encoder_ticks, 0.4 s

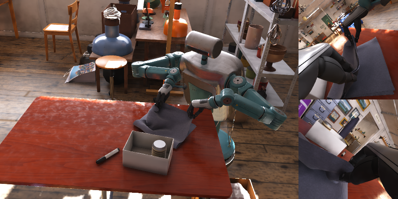R joints 111 20 -79 126 26 -96 82, 593 15 835, 45 12 -88, 85 22 47, 0, tips 16 36 126, 21 51 126, 5 50 125. L joints 89 73 -43 127 102 -59 1, 527 197 844, 8 -27 -96, -60 76 -26, 0, tips 14 -36 126, 20 -52 126, 5 -51 125. Torso joints 33. Camera 1559 921 1684, -59 -61 -52, -74 67 5
3310,2276,1152,3485,2347,961,2976,0,16,36,126,21,51,126,5,50,125,3060,2877,1562,3492,3207,1371,2061,0,14,-36,126,20,-52,126,5,-51,125,33

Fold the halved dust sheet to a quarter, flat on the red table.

3308,2277,1151,3487,2351,953,2975,0,16,55,120,20,38,121,5,46,123,3063,2877,1558,3502,3194,1362,2078,0,17,-58,119,20,-39,121,5,-46,123,33
